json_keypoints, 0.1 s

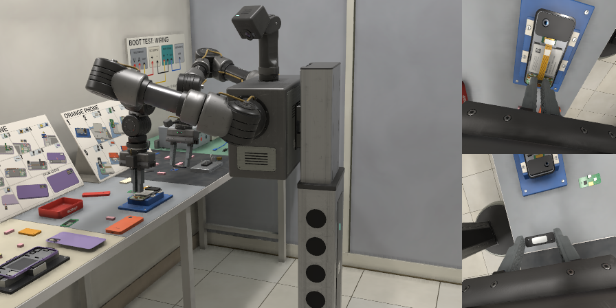R 406 -77 895, 3 33 -94, 99 -11 0, 51. L 460 142 865, 1 9 -100, -99 11 0, 8. Base. Camera -378 1645 1396, 31 -92 -24, -95 -32 -3
{"right": {"points": [401.4, -116.5, 1008.1, 370.5, -73.1, 894.9, 440.7, -80.8, 894.8]}, "left": {"points": [458.4, 131.6, 984.1, 446.0, 143.4, 864.5, 474.1, 140.3, 864.6]}, "base": [0.0, 0.0, 0.000]}

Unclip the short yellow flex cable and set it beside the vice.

{"right": {"points": [401.1, -116.5, 1008.3, 378.1, -74.0, 895.1, 432.5, -79.9, 895.0]}, "left": {"points": [458.7, 131.6, 994.9, 450.1, 142.9, 875.3, 470.3, 140.7, 875.4]}}
